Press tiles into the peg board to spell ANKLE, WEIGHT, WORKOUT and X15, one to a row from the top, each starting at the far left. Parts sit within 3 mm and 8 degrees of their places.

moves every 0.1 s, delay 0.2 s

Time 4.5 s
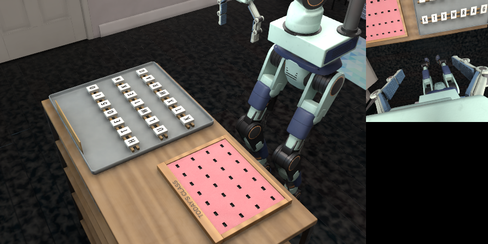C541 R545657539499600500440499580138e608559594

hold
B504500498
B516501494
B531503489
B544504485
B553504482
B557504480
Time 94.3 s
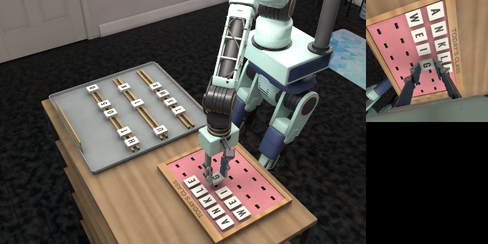C541 R523722444500600499414500449041e547596508

hold
R500505500
R500510500
R500511499
R500509499
R500509501
R500508501
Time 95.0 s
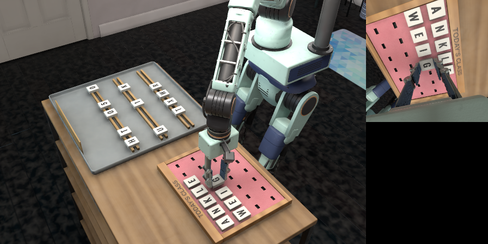C541 R523725444500600499414500449041e547598507

hold
R500502500
hold
hold
R500500500
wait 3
R500500500500500500514
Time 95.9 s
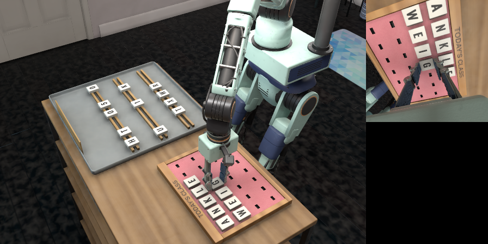C541 R523728444500600499414500449041e546600506

R500500500500500500506
hold
hold
R500498500
R499492500
R495485503500500500511
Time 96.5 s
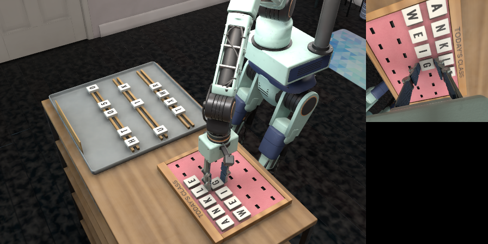C541 R523728444500600499414500449047e546600506

R487480510
R477482517
R467489523
R461497527
R458500529
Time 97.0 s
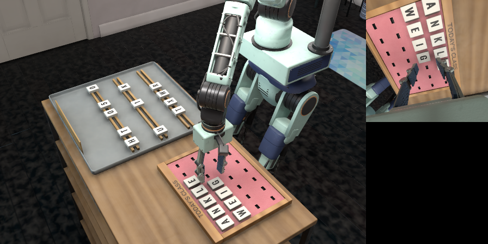C541 R517720448500600499414499449058e545594511

R457500529
R458500528
R460501527
R458501527500500501500
R458500527
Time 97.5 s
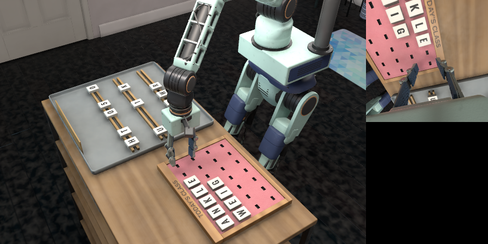C541 R495719464500600499414500449058e534593520

R459499528
R458498528
R458500527
R461502525
R464504524
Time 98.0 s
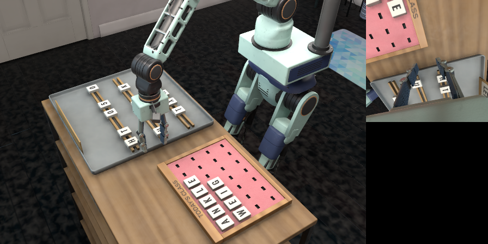C541 R472719479500600499414499449058e523596529

R473506520
R482508513
R491508506
R497505502
hold
